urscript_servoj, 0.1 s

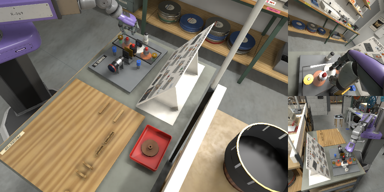R joints -65 93 63 -1 -56 1, 310 602 126, 0 0 -100, 43 90 0, 26, tips 15 27 122, 24 68 124, 6 69 123, -8 29 71, -18 31 63. Torso joints 662. Base. Camera 1033 111 842, -42 37 -83, 59 80 6
servoj([-1.1409, 1.6192, 0.063, -0.0123, -0.9726, 0.0234])
rq_move(184)
set_thumb([0.015, 0.027, 0.122])
set_index([0.024, 0.068, 0.124])
set_middle([0.006, 0.069, 0.123])
set_ring([-0.008, 0.029, 0.071])
set_little([-0.018, 0.031, 0.063])
set_torso([0.662])
set_base([0.000, 0.000, 0.0000])

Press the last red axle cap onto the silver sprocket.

servoj([-1.0820, 1.6948, 0.084, 0.0282, -1.0496, -0.0448])
rq_move(133)
set_thumb([0.015, 0.018, 0.122])
set_index([0.024, 0.078, 0.122])
set_middle([0.006, 0.078, 0.123])
set_ring([-0.008, 0.029, 0.074])
set_little([-0.018, 0.031, 0.067])
set_base([0.000, 0.000, 0.0004])
